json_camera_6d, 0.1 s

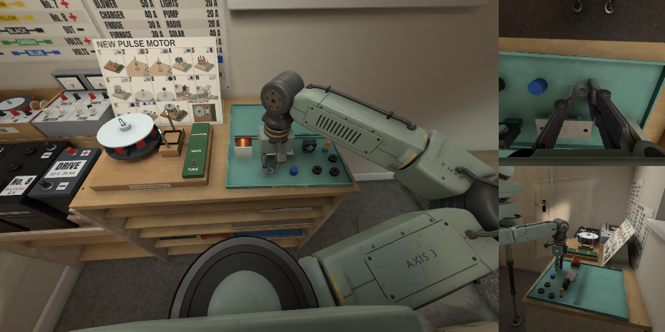R 67 5 551, 0 62 78, -100 7 -5, 21. Base. Head -3 52. Camera 467, 0 -62 -78
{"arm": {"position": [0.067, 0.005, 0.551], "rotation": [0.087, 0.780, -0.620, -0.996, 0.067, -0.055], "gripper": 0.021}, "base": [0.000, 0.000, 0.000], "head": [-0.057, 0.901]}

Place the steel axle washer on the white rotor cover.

{"arm": {"position": [0.061, -0.008, 0.535], "rotation": [0.087, 0.781, -0.619, -0.996, 0.068, -0.055], "gripper": 0.012}, "base": [0.000, 0.000, 0.000], "head": [-0.055, 0.899]}
